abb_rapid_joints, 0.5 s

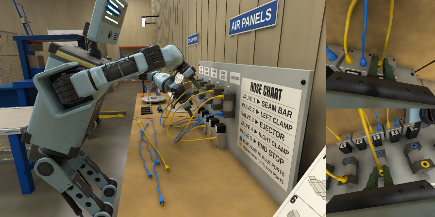R joints 133 -3 -100 67 -108 74 -106, 649 71 289, 64 0 -77, 0 100 0, 14. L joints 117 36 -113 85 -111 52 -121, 653 231 59, 45 -1 -89, 2 100 0, 14. Torso joints 422. Base. Camera 331 -1044 466, 10 96 -26, 99 -11 -3
T_ROB_R: MoveAbsJ [132.8,-3.2,-99.7,67.0,-107.5,74.4,-105.6], vmax, fine, tool0;
T_ROB_R: g_MoveTo 14.4;
T_ROB_L: MoveAbsJ [117.1,36.3,-112.7,85.1,-110.6,52.1,-121.3], vmax, fine, tool0;
T_ROB_L: g_MoveTo 14.4;
Set_torso [422.0];
Set_base [0.0,0.0,0.0];

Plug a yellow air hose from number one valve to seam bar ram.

T_ROB_R: MoveAbsJ [132.0,-4.5,-99.6,62.3,-107.3,73.1,-108.6], vmax, fine, tool0;
T_ROB_R: g_MoveTo 0.4;
T_ROB_L: MoveAbsJ [116.3,34.5,-112.0,81.0,-108.9,51.4,-124.0], vmax, fine, tool0;
T_ROB_L: g_MoveTo 0.4;
Set_base [-0.3,0.0,0.0];
